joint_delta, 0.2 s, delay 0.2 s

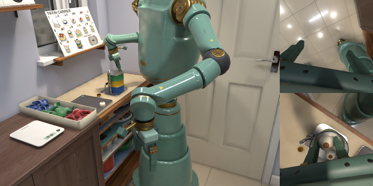R joints -38 36 25 123 93 -132 -124, 131 -439 963, -24 3 -97, 11 99 0, 38. L joints 20 62 -30 78 93 -91 30, 383 524 959, 0 0 -100, 0 -100 0, 110. Torso joints 508. Base. Camera 660 1142 1489, -36 -84 -40, -91 41 -3

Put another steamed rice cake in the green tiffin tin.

R505491492492479507485497 B500500500
